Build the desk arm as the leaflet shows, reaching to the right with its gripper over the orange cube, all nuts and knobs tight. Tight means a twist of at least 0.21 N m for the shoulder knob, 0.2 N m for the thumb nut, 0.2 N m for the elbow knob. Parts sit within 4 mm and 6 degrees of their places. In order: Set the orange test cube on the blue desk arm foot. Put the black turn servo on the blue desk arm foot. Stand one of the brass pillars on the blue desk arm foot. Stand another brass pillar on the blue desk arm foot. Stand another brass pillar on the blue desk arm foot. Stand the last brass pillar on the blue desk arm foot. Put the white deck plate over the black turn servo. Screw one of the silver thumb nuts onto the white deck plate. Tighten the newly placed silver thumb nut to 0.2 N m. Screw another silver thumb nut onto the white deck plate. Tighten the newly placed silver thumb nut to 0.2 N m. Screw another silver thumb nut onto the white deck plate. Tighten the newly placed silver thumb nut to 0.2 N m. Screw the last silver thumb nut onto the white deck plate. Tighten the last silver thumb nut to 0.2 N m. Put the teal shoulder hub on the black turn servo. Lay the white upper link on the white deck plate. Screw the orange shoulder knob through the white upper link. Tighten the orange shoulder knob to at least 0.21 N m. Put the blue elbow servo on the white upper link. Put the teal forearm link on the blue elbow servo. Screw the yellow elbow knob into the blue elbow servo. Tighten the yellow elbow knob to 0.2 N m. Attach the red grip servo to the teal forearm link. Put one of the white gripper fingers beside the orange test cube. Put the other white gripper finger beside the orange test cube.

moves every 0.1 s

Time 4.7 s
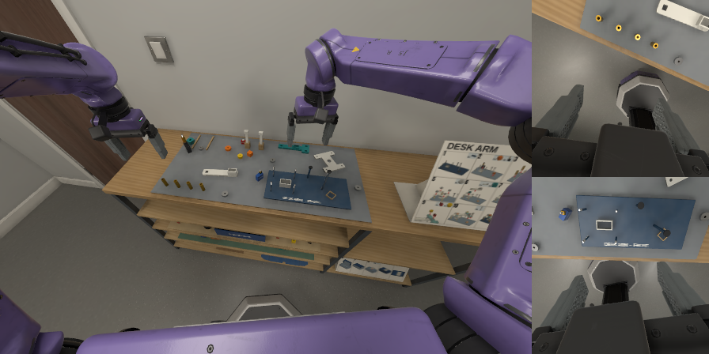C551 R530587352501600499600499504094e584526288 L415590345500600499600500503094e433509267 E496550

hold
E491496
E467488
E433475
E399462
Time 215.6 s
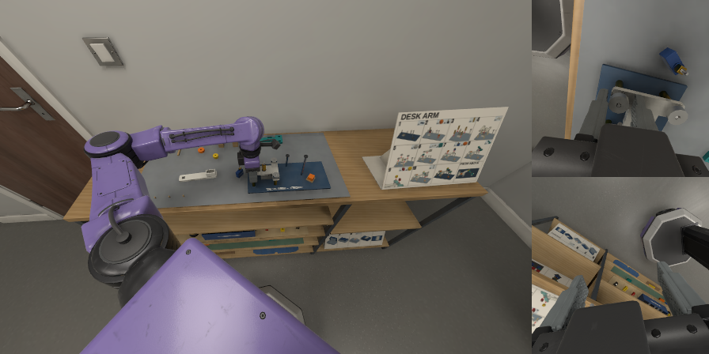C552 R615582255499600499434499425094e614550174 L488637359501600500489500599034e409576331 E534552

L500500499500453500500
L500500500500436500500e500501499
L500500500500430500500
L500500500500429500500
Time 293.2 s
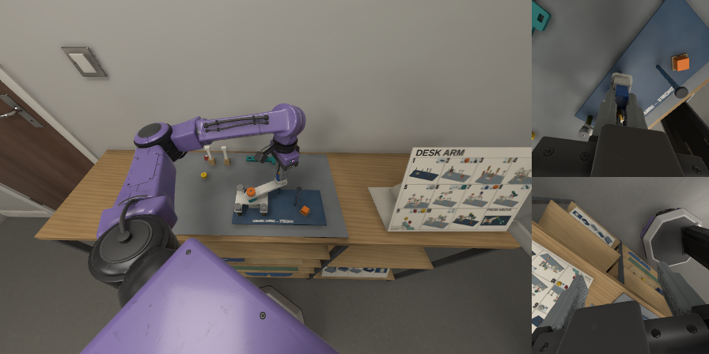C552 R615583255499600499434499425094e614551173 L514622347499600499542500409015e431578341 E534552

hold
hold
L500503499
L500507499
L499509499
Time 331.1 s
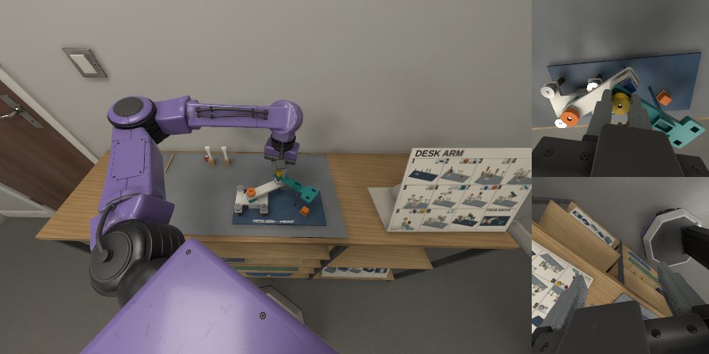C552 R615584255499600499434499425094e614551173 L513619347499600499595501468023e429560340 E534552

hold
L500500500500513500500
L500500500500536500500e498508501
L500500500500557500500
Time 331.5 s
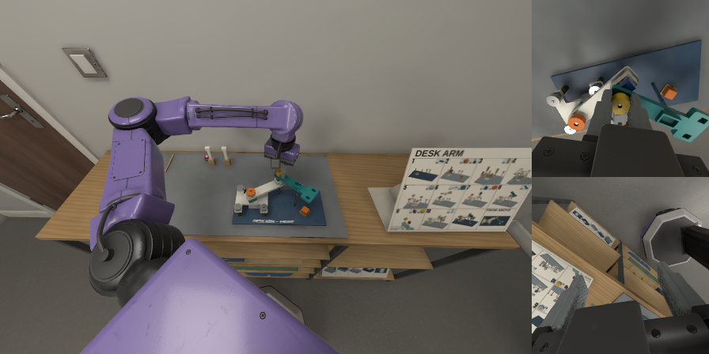C552 R615584255499600499434499425094e614551173 L513619347499600500584501446023e428561340 E534552

L500499500500568500500e499515502
L500499500500571500500
L500500500500572500500
L500500500500572500500e501514502
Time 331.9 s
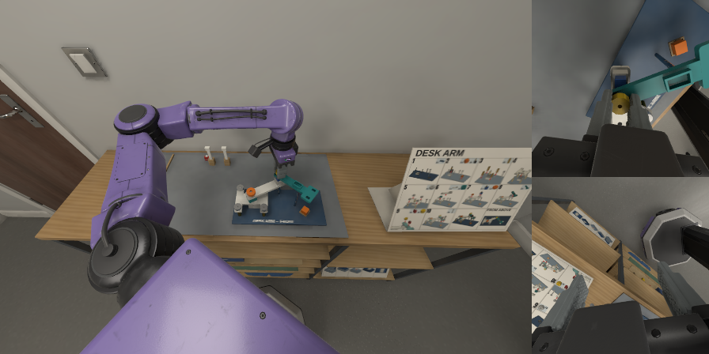C552 R615583255499600499434499425094e614551173 L512619346499600500515500401023e428565340 E534552

L500500500500572500500
L500500500500572500500
L500500500500572500500e500513501
L500500500500572500500
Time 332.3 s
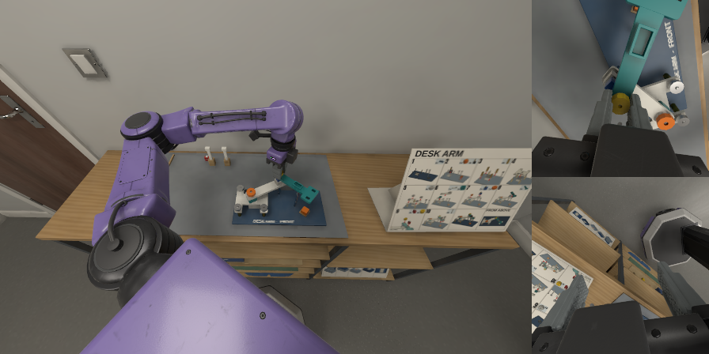C552 R615584255499600499434499425094e614551173 L511619347499600500434500425023e428570341 E534552

L500500500500572500500
L500499500500572500500e501513501
L500499500500571500500
L500500500500571500500
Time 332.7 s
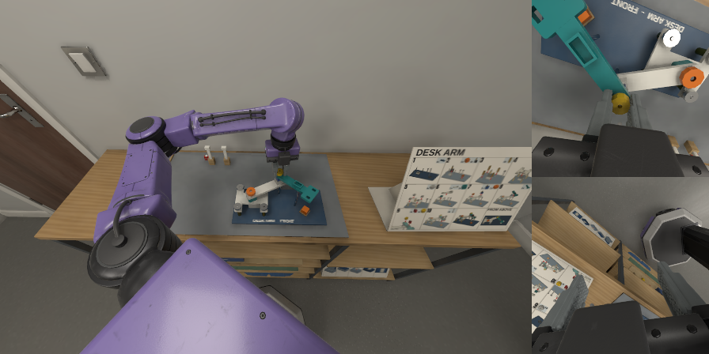C552 R615583255499600499434499425094e614551173 L511618347500600501400500490023e429573341 E534552

L500500500500572500500e502515500
L500500500500572499500
L499500500500572499500
L499500500500572500500e501517499
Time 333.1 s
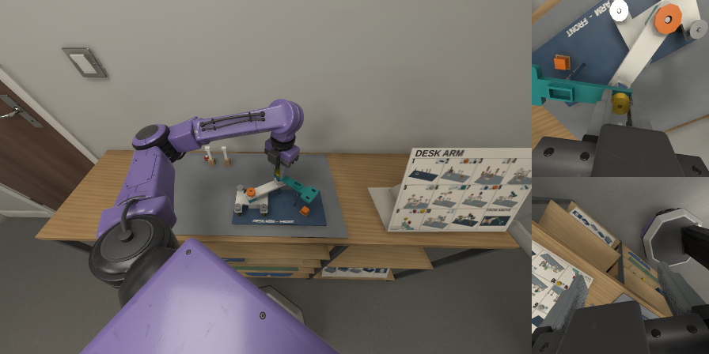C552 R615584255499600499434499425094e614551173 L511619348501600500436500577023e430579341 E534552

L499500500500572500500
L500500500500572500500
L500500501500572500500e505517499
L500500501500559500500
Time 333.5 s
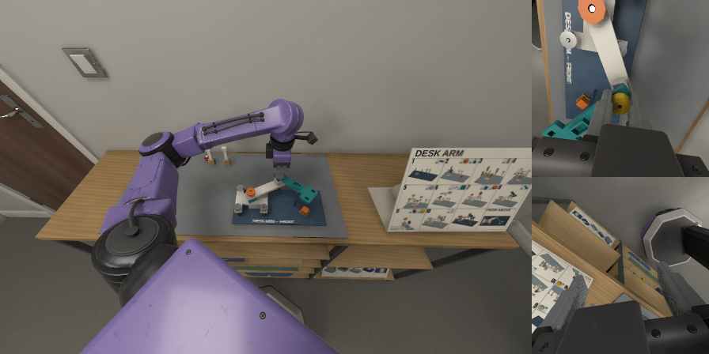C552 R615584255499600499434499425094e614551173 L512619348501600499516501599023e431584341 E534552

L499500501500537500500
hold
hold
hold
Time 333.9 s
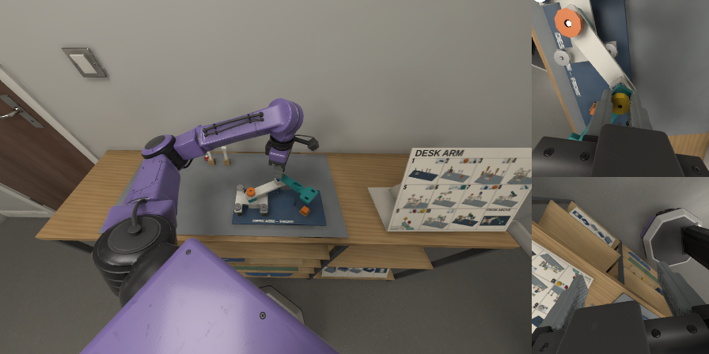C552 R615584255499600499434499425094e614551173 L512619348501600499536501593023e431587341 E534552

hold
L499500501501501501515
L500500501501501501512
L500500500
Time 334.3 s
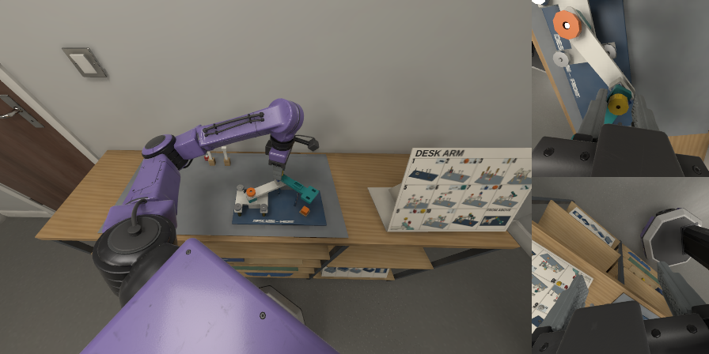C552 R615583255499600499434499425094e614551173 L512619349500600499537500593035e431587340 E534552

hold
L500492499
L499479500500498500500
L492472505500486500493
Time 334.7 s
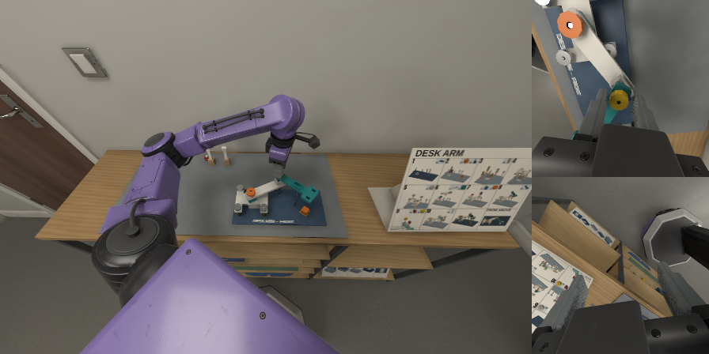C552 R615583255499600499434499425094e614551173 L512615349500600500536500593028e432585341 E534552

L480474512500467500500
L469485518500449500500e471481492
L463495521500438499500e467488488
L461503522500435500500
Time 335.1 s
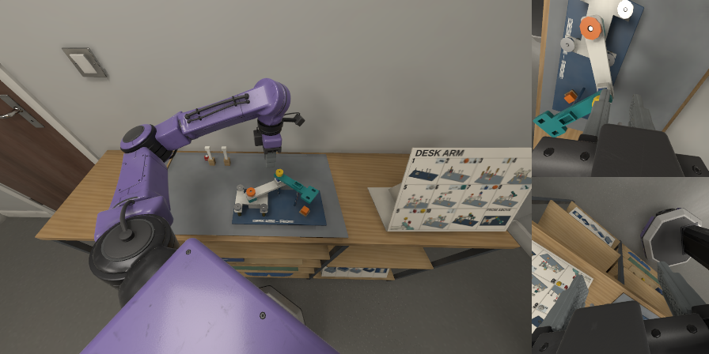C552 R615583255499600499434499425094e614551173 L503610354501600500487500599028e424578339 E534552

L460506523500434500500
L460507524500434500500
L461507524500433500500
L461507524500433500500
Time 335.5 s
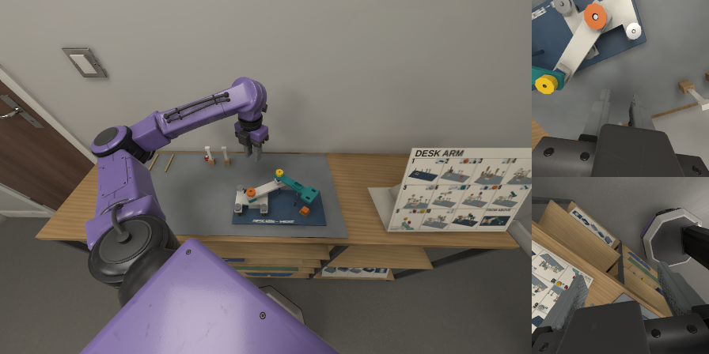C552 R615584255499600499434499425094e614551173 L487613363501600500414501551028e412575334 E534552

L461506523500434500500e477497484
L460506523500434500500e478499484
L460506523500434501500e482500485
L460506523500434501500
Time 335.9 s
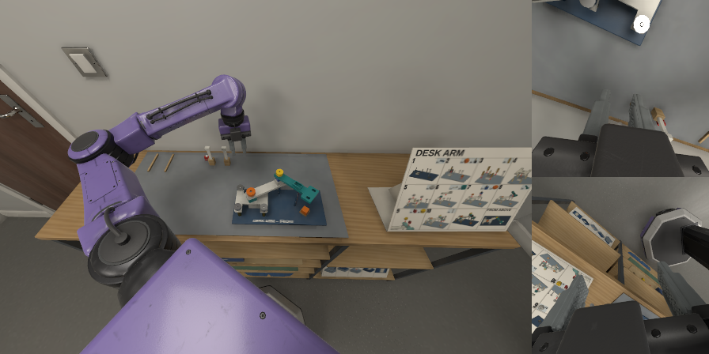C552 R615583255499600499434499425094e614551173 L473615370500600501404500474028e405573328 E534552

L460506523500434501500
L458507524500434500500
L456507526500434500500
L452508528500437500500
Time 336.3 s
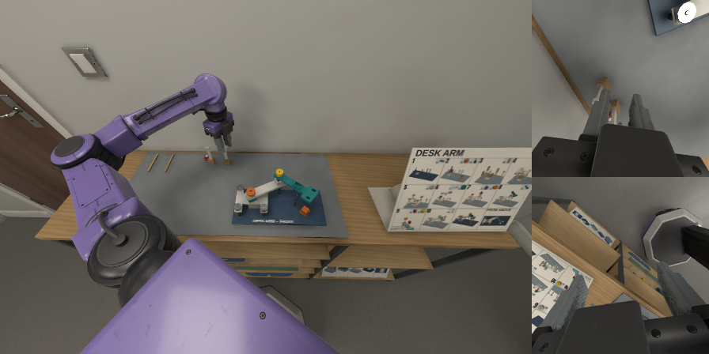C552 R615583255499600499434499425094e614551173 L459617379500600500452500412028e399573324 E534552

L448508531500442501500
L444509533500455501500
L442510534501471501500
L445516532501486500500
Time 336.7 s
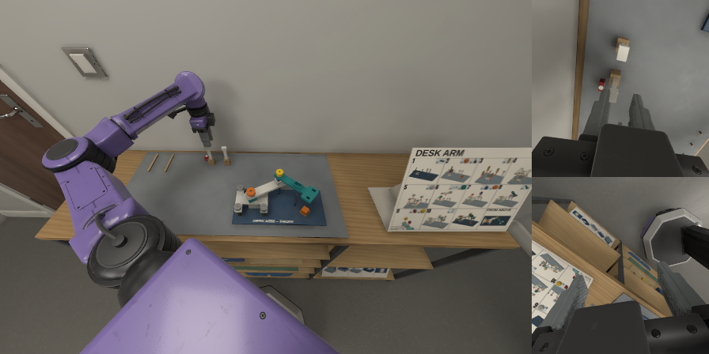C552 R615583255499600499434499425094e614551173 L441620391499600500501500400028e397573321 E534552

L453526528
L466537520
L480545512
L491544506
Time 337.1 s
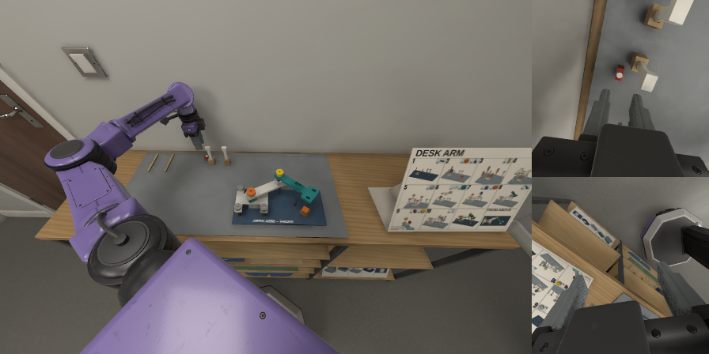C552 R615583255499600499434499425094e615551173 L430633397499600500504500400028e397574321 E534552

L497537502
L500525500
hold
L501504500
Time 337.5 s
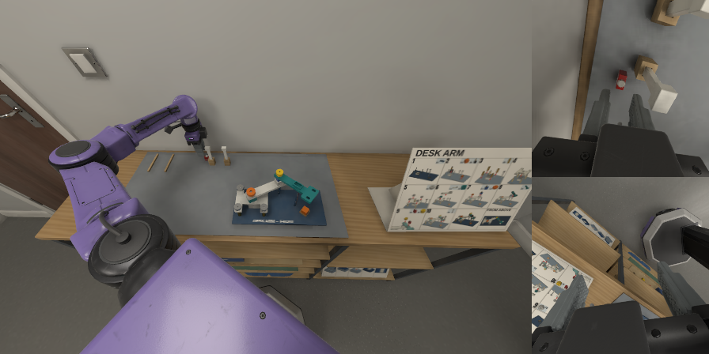C552 R615583255499600499434499425094e614551173 L429641398499600500503500400028e398575322 E534552

hold
hold
L503506500500502490500
L505511501500504481500
L505517501500505476500
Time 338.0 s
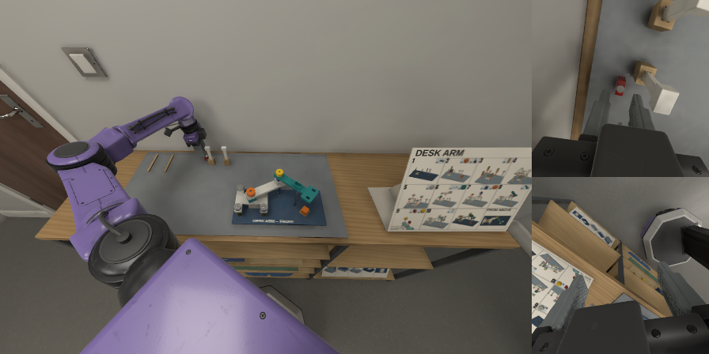C552 R615583255499600499434499425094e614551173 L430644398512599500500500400028e397575321 E534552

L505519502501505478500
L503519501501503485500
L502517501
L501511500
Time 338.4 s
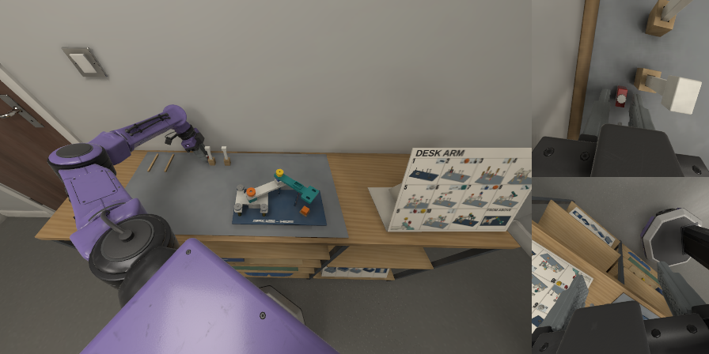C552 R615583255499600499434499425094e614551173 L432650398528596499496500400028e396576320 E534552

L501505500501500499472
hold
L499500499500500500500
hold
L500498500
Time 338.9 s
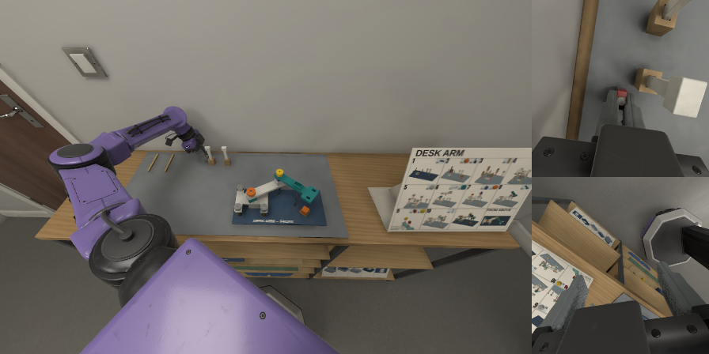C552 R615583255499600499434499425094e615551173 L432651398529596500496501400011e397576320 E534552

L500487500
L500476500
L500470500
L500473499
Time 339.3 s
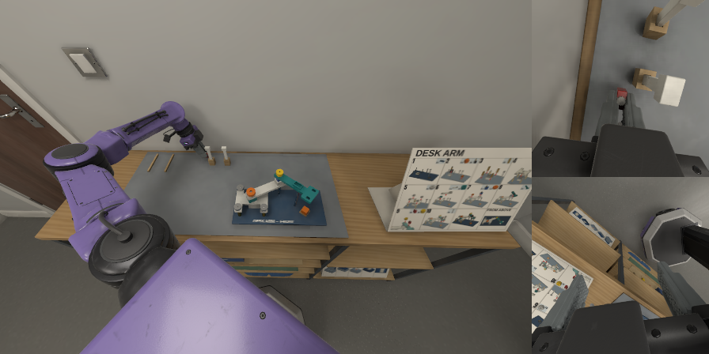C552 R615583255499600499434499425094e614551173 L432645398529596500496501400011e396575319 E534552

L500483500
hold
hold
hold
